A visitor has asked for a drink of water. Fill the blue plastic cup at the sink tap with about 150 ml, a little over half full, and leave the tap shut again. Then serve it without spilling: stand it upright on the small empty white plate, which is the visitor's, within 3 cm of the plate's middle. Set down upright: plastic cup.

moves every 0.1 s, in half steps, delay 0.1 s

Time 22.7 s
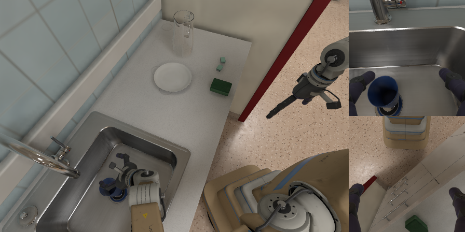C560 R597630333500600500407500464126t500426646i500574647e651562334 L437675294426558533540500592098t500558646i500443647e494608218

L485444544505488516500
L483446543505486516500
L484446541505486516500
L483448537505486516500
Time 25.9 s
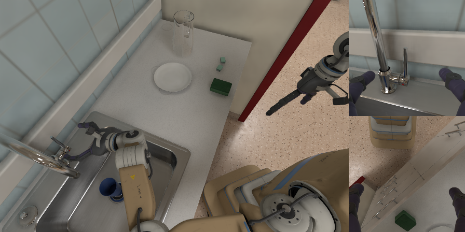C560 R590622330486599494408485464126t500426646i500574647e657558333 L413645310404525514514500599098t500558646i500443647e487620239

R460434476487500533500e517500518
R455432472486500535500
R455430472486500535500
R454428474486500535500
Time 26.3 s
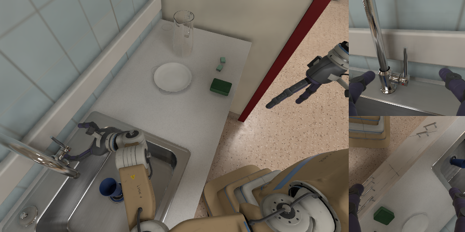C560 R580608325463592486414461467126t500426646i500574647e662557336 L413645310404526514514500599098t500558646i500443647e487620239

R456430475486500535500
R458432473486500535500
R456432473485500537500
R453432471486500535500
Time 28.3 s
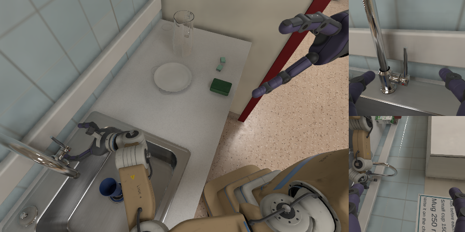C560 R539553305408516464485401494126t500426646i500574647e652568343 L413645310404526514514500599098t500558646i500443647e487620239

hold
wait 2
R507496498
R508496496
R508496496
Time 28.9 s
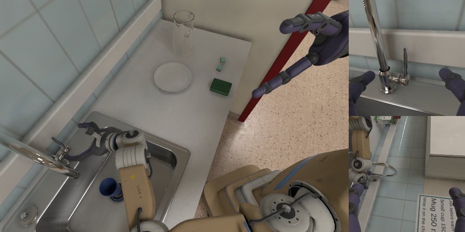C560 R539553305408515464486401495126t500426646i500574647e653568343 L413645310404526514514500599098t500558646i500443647e487620239

hold
hold
Lt500497500i500503500
L503496499t500487500i500512500
Li500512500
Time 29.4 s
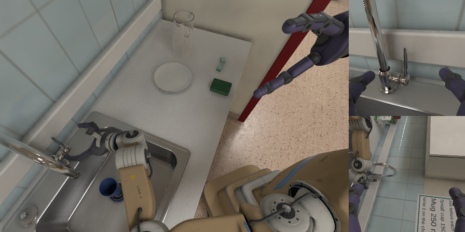C560 R540553305408515464486401495126t500426646i500574647e653568343 L413645310404526514514500599097t500557646i500443647e487620239

Li500512500
Lt500496500i500512500
Lt500497500i500512500
Lt500495500i500512500
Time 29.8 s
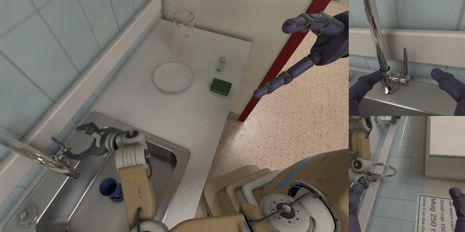C560 R540553305408515464486401495126t500426646i500574647e653568343 L413645310404526514514500599070t500545646i500458647e487620239

Lt500493500i500512500
Lt500489500i500512500
Lt500488500i500505500
Lt500488500i500505500
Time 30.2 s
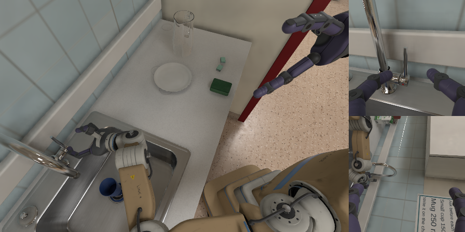C560 R540553305408515464486401495126t500426646i500574647e653568343 L413645310404526514514500599048t500537646i500472647e487620239

Lt500498499i500504499
Lt500499500i500501500
Lt500497499i500503499
Lt500491499i500509498
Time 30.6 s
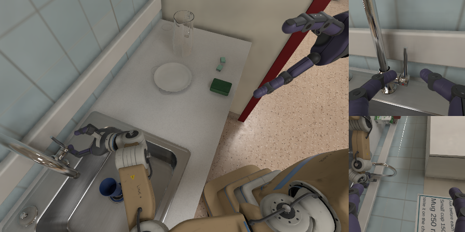C560 R540553305408515464486401495126t500426646i500574647e653568343 L413645310404526514514500599035t500529646i500477646e487620239

Lt500499500i500500501
Lt500499500i500502500
L503496499i500496501
hold
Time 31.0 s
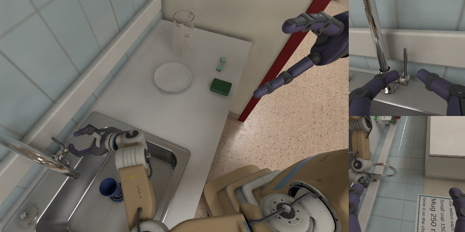C560 R540553305408515464486401495126t500426646i500574647e653568343 L413645310404526514514500599027t500524646i500480646e487620239

L500496500
L498496499
L497496497
L496496499
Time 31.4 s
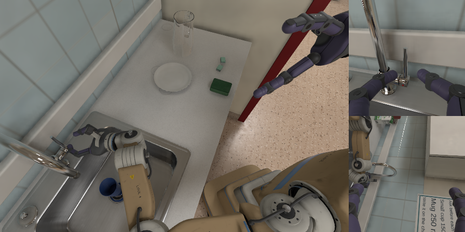C560 R540553305408515464486401495126t500426646i500574647e653568343 L412645310404526514514500599029t500524646i500478646e487620239

L496496501
L494498500
L492496499
L491496501
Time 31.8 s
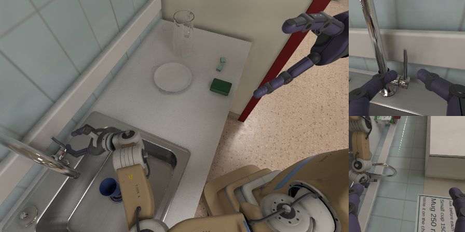C560 R540553305408515464486401495126t500426646i500574647e653568343 L409646310404526514514500599029t500524646i500478646e487620240

L489496503
L485498501
L484498499
L484498499
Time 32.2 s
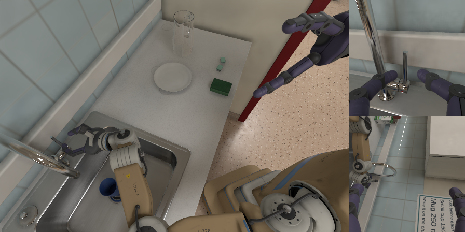C560 R540553305408515464486401495126t500426646i500574647e653568343 L406646311404526514514500599029t500524646i500478646e487620241

L483496501
L482498502
L480498502
L483498501
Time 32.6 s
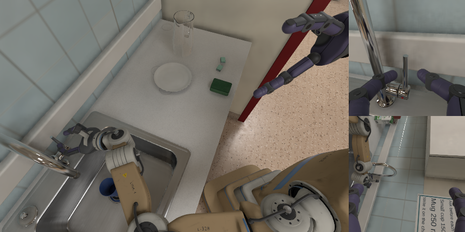C560 R540553305408515464486401495126t500426646i500574647e653568343 L402646312404526514514500599029t500524646i500478646e487621243

L485498499500502500500
L485496499
L485496499
L487496500
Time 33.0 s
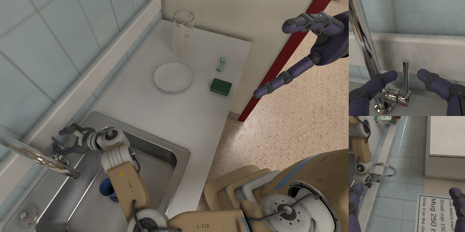C560 R540553305408515464486401495126t500426646i500574647e653568343 L397647312404526514515500599029t500524646i500478646e487622245

L492496499
L496496501
L498496499
hold
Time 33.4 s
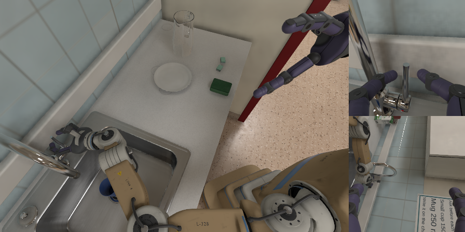C560 R540553305408515464486401495126t500426646i500574647e653568343 L395647312404526514515500599029t500524646i500478646e487622246

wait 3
L503496497
L501494496
hold
hold
Lt500499500i500502500
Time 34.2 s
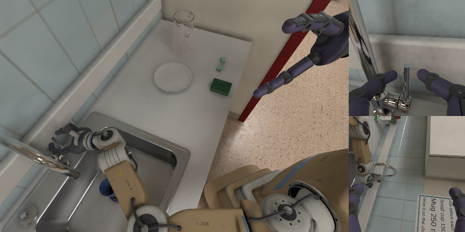C560 R540553305408515464486401495126t500426646i500574647e653568343 L395647312404526514515500599029t500523646i500478646e487622246

Lt500496500i500504500
Li500504500
Lt500496500i500504500
Lt500496500i500504500
Li500504500
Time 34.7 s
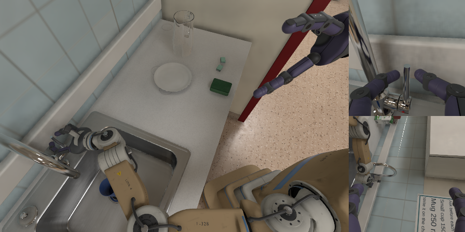C560 R540553305408515464486401495126t500426646i500574647e653568343 L395647312404526514515500599020t500519645i500482646e487622247

Lt500496500i500504500
Lt500496500i500504500
Li500504500
Lt500496500i500504500
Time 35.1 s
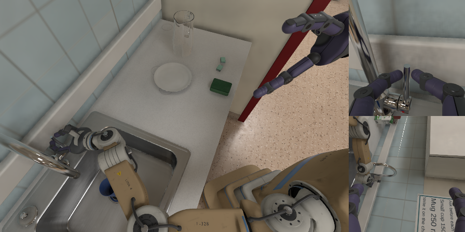C560 R540553305408515464486401495126t500426646i500574647e653568343 L395647312404526514515500599010t500514645i500487647e487622247

Lt500496500i500500501
Lt500500501i500502499
Lt500493496i500515493
Lt500485492i500526486
Lt500480489i500530482
L504496499t500481490i500529484
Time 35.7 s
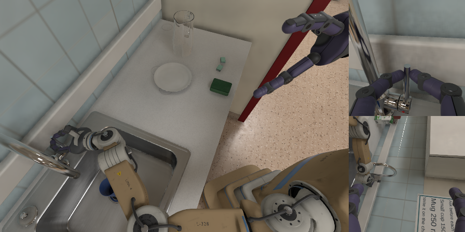C560 R540553305408515464486401495126t500426646i500574647e653568343 L395647312404526514515500599004t500511645i500490646e487622246

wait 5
L504496501
hold
hold
hold
L506496500
hold
L507496498
L505496497t500490495i500524486
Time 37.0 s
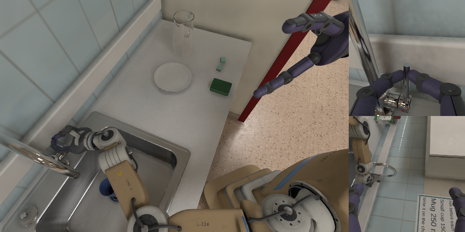C560 R540553305408515464486401495126t500426646i500574647e653568343 L395647312404526514515500599000t500507643i500491645e487622246

L500496500
Lt500490495i500523487
Lt500489494i500524486
Lt500488494i500525485
hold
hold
L503496499500500500500
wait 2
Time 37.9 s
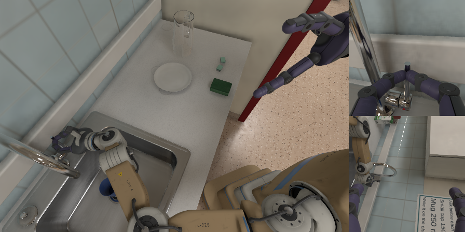C560 R540553305408515464486401495126t500426646i500574647e652568343 L396647312404526514515501599000t500506643i500493645e487622246

hold
L503496499
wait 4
Lt500494496i500515491
Lt500505501i500499499
Lt500513503i500488502
Lt500514504i500486503
hold
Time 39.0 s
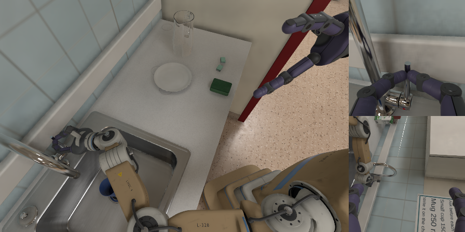C560 R540553305408515464486401495126t500426646i500574647e653568343 L396647312404526514515501599003t500511644i500492644e487622246

L505494497t500503501i500495501
Lt500499500i500499500
L503496499i500501500
L496496501
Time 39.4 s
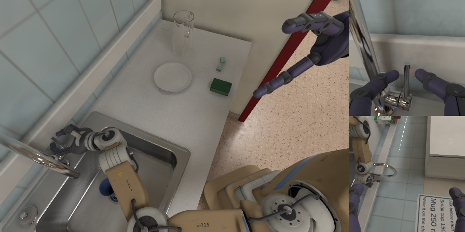C560 R540553305408515464486401495126t500426646i500574647e653568343 L396647312404526514515501599023t500520647i500481647e487622246

L491496503
L491498503
L491498503
L491498503
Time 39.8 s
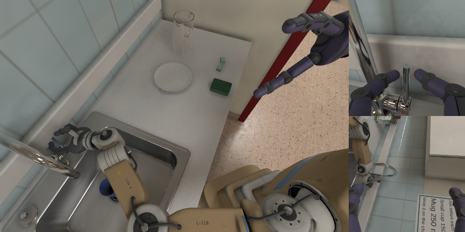C560 R540553305408515464486401495126t500426646i500574647e653568343 L394647313404526514515501599021t500519646i500482647e487622248

L491496501e499498521
L491496501e499496521
L494496500502500501500e499494515
L498498499e500500513
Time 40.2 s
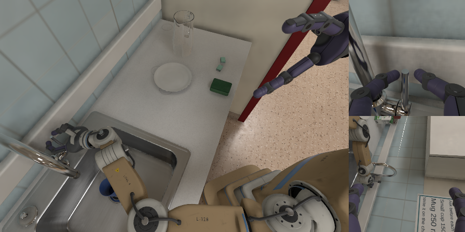C560 R540553305408515464486401495126t500426646i500574647e653568343 L391647313404526514515501599021t500519646i500482647e487622251

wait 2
L504494499
hold
Lt500498500i500502500
Lt500494500i500506500
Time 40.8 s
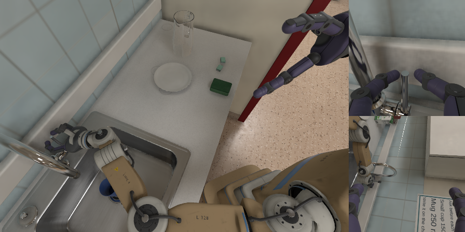C560 R540553305408515464486401495126t500426646i500574647e653568343 L390647314404526514515500599021t500519646i500482647e487622251

hold
Lt500494500i500506500
Lt500494500i500506500
Lt500494500i500506500
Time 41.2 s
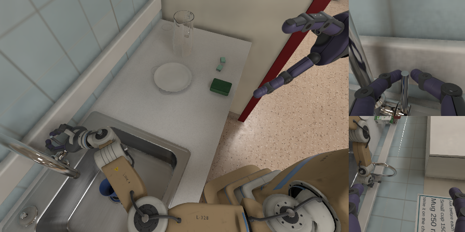C560 R540553305408515464486401495126t500426646i500574647e653568343 L390647314404526514515500599009t500513646i500487647e487622251

Lt500494500i500506500
Lt500498499i500503499
Lt500492497i500512495
Lt500485492i500522488
Li500522488
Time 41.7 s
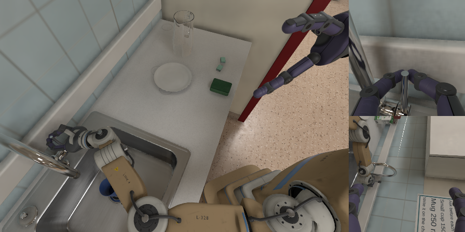C560 R540553305408515464486401495126t500426646i500574647e653568343 L390647314404526514515500599000t500506646i500494647e487622251

Lt500492497i500512495
L505496497t500498499i500504498
L508496496t500498499
L508496496t500498498i500504498
L508496496
L508496496
